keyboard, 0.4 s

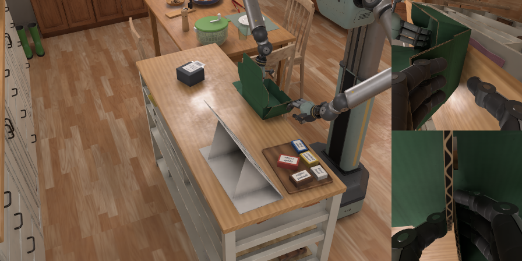R 209 1231 1841, -30 94 -18, 37 -5 -93, 0, tips 0 -10 144, 23 5 146, 0 5 146, -23 6 146. L 380 1178 1560, -44 50 74, 26 86 -44, 24, tips 0 22 146, 23 -20 147, 0 -20 147, -23 -20 147. Base. Camera 1259, -4 63 78, 100 7 0

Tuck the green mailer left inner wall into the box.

L> a42 r19 w31 k3 e7 l2
